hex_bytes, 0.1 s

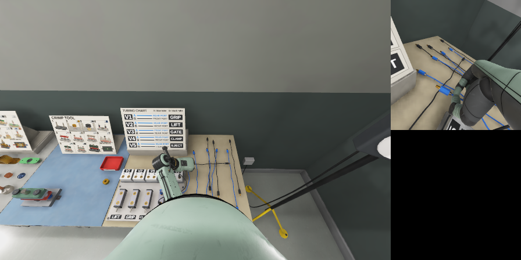R -56 826 402, -2 98 20, 99 -1 16, 0, tips 22 46 130, 25 60 131, 8 54 75, -14 52 67. Base. Head 0 49. Camera 903, 0 75 66, 100 0 0

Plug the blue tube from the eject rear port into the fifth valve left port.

80C7FA7B37CC7DF761FF180080080080080080080080080080D7F680B800800800800800
